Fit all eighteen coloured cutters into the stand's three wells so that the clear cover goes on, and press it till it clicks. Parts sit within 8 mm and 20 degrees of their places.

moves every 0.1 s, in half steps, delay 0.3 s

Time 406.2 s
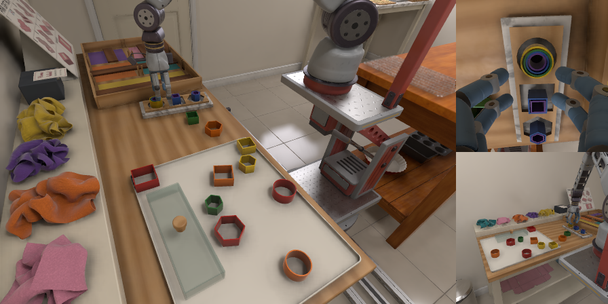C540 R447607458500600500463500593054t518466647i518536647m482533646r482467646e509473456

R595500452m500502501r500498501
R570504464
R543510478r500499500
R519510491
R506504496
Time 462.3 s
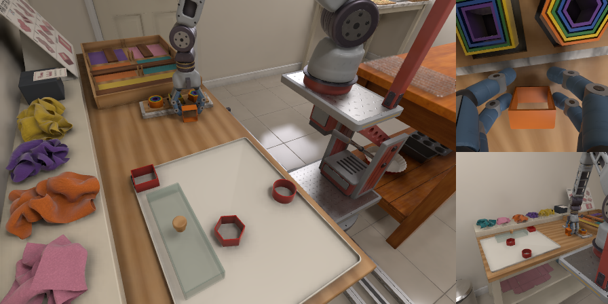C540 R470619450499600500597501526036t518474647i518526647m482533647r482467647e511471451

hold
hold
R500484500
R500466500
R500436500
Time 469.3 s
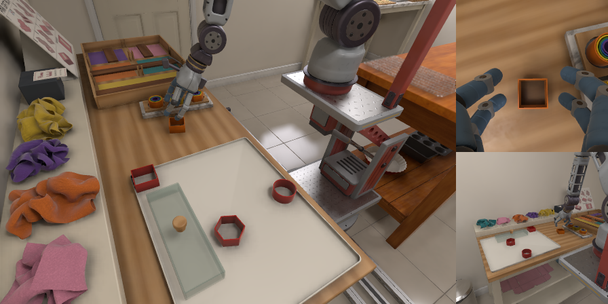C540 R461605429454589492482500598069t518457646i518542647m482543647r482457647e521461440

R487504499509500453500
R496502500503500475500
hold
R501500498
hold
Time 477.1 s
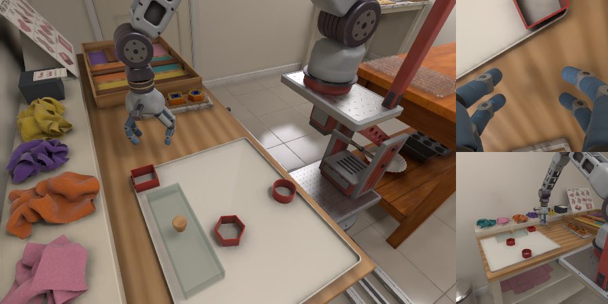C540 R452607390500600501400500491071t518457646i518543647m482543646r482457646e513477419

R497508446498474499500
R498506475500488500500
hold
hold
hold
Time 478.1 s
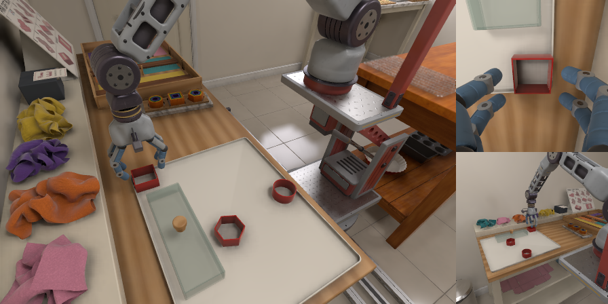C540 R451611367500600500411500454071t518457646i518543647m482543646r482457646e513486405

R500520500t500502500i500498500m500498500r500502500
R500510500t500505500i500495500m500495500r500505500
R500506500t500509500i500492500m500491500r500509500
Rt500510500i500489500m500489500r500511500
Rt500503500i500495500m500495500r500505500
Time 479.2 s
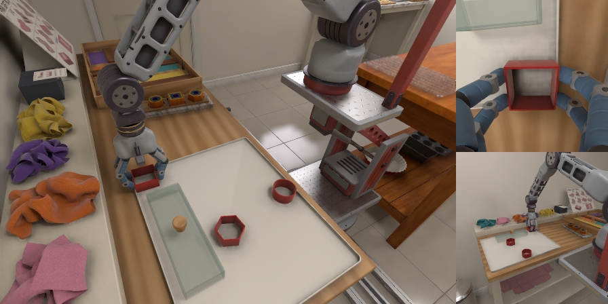C540 R451619367500600500410500456056t518464646i518536647m482536646r482464646e510492403

R504442563500530500500
R505470599500548500500
R506490624501560498500
R507496636501564498500
R510500639500566500500
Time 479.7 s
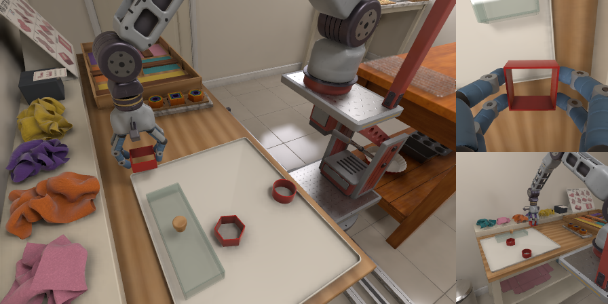C540 R452605374500600500406500467055t518465646i518536646m482535646r482464646e514481409

R510500639500566500500
R508502638500566500500
R507502638503566499500
R507500638503566499500
R507498638502566501500
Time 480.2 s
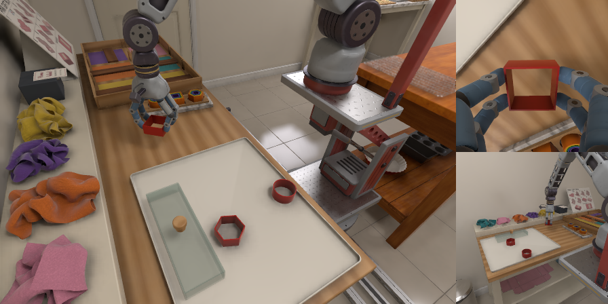C540 R454603409500600499403500524055t518465646i518536646m482535646r482464646e514471428

R508498638500566500500
R508500634500564500500
R507502618503556499500
R506502591503544499500
R502510554503526499500
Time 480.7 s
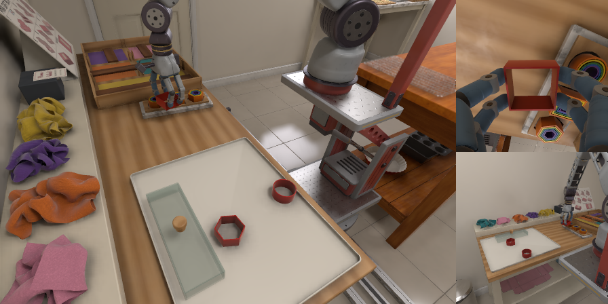C540 R456603445500600499435500576055t518465646i518536646m482535646r482464646e515467449

R501516522500510500500
R498514504500502500500
hold
R498500499502500501500
hold
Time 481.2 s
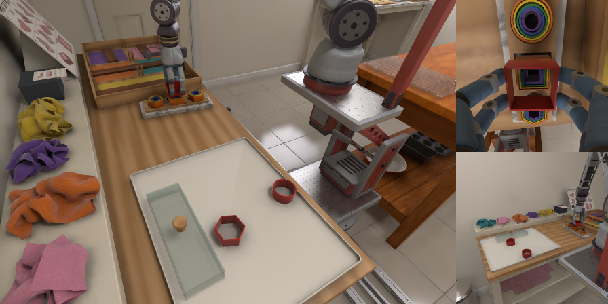C540 R457605465500600500463500593055t518465646i518536646m482535646r482464646e514468460

hold
R499506502500498500500
R499514502500496500500
R499518502
R500514500
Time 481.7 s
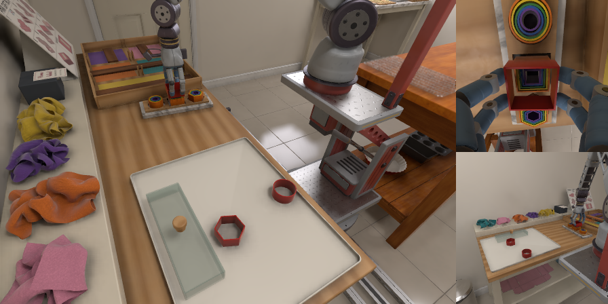C540 R457606466500600500464500593055t518465646i518536646m482535646r482464646e514468460

R502508501
hold
R500500500
hold
R500502500
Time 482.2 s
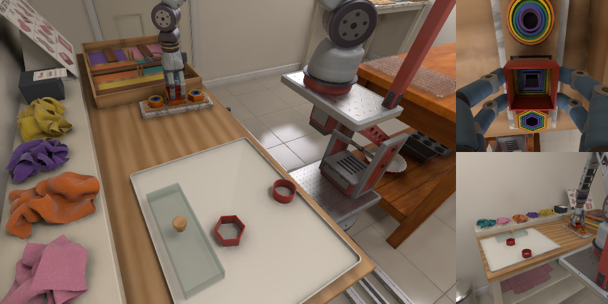C540 R457609466500600500462500592055t518465646i518536646m482535646r482464646e512470460

R500508500
R498516499
R498518499
R499514497
R501508498
hold
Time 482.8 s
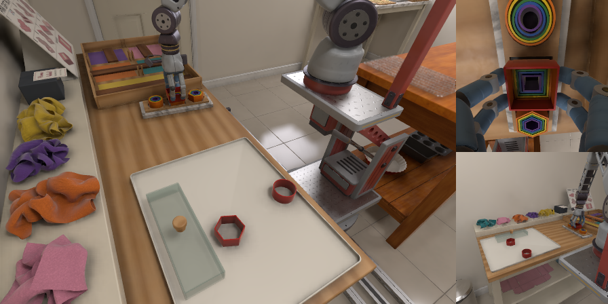C540 R457611466500600500462500592055t518465646i518536646m482535646r482464646e511471460

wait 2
R500502500
R502504501
R500508500
R500510500
R500508500
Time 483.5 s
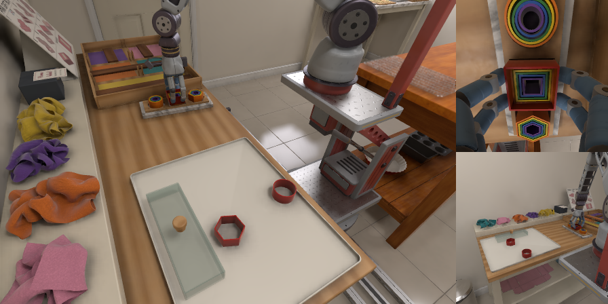C540 R457613466500600500462500592055t518465646i518536646m482535646r482464646e510472460

hold
hold
hold
R498504499t500504499i500494499m500494499r500507499
R497508501t500501500i500499500m500499500r500501500
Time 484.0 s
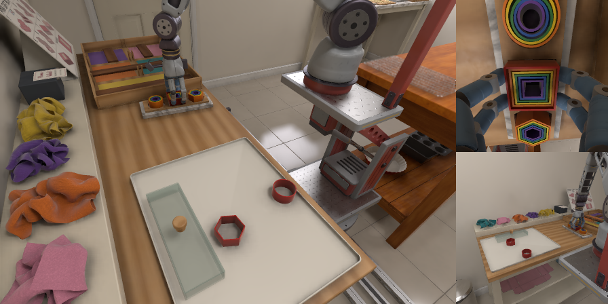C540 R457615466500600500462500592055t518465646i518536646m482535646r482464646e509474460

R499508502t500499500i500501500m500501500r500499500
R500504500
Rt500499500i500501500m500501500r500499500
R500498500
R500482500t500496500i500504500m500504500r500496500
R501466498t500494500i500506500m500506500r500494500
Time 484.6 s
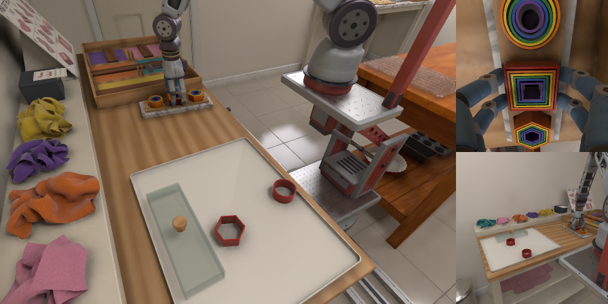C540 R456616466500600500462500592058t518463646i518537647m482537646r482463646e508474461

R505458489r500495500
R509460476500502500500i500503500
R523476442500504500500
R535492410500506500500
R543498388500508500500
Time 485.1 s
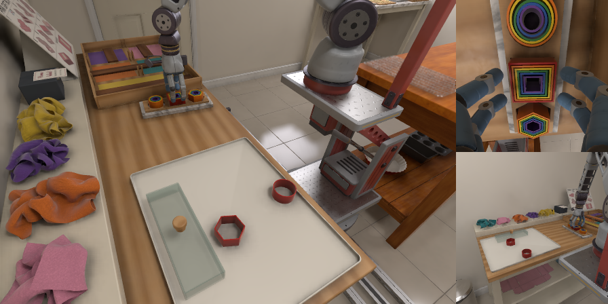C540 R457610465500600500462500592069t518457646i518542647m482542646r482458646e511471460

R549498380498508499500
R551500376498508499500
R551500376500508500500
R551500376500508500500
R551498376498508499500
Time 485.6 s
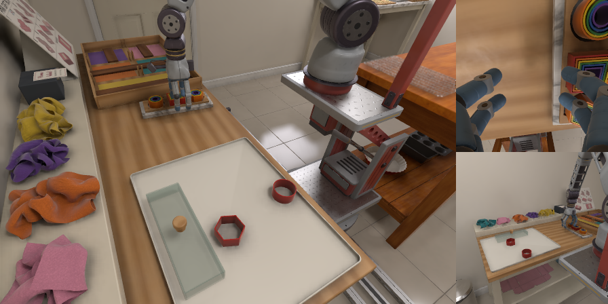C540 R466607441500600500467500595071t518457646i518543647m482543646r482457646e517465446

R549498375498508499500
R552500374498508499500
R552502374498508499500
R552500374498508499500
R552500374498508499500
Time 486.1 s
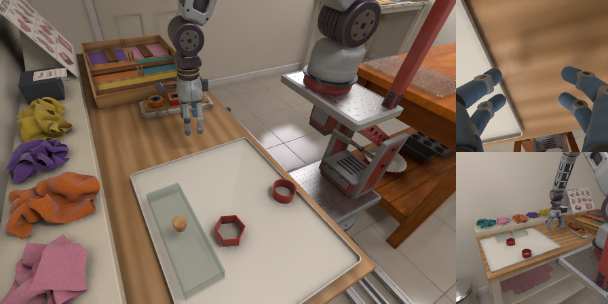C540 R478607412500600500474499597071t518457646i518543647m482543646r482457646e524462426

R554500375498508499500
R552502374500508500500
R552500374500510500500
R551500376498508499500
R550498378498508499500
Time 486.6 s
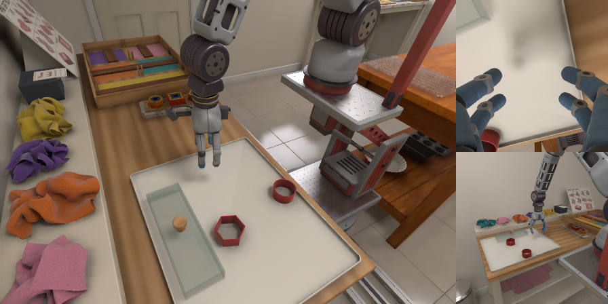C540 R493607375500600500482500598071t518457646i518543647m482543646r482457646e533464407

R547500381498508499500
R545500389498508499500
R534506417
R521508446500504500500
R507506475
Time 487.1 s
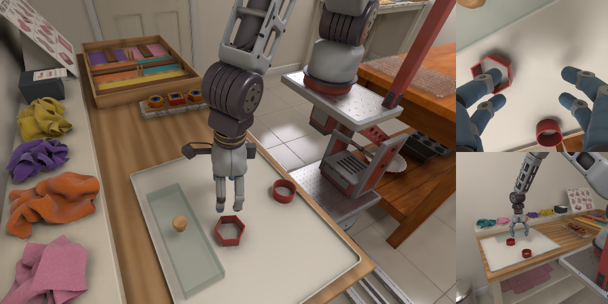C540 R507607342500600501490499599071t518457646i518543647m482543646r482457646e543470389

hold
R500500500
R500500500
R500502500
R502516501498496499500
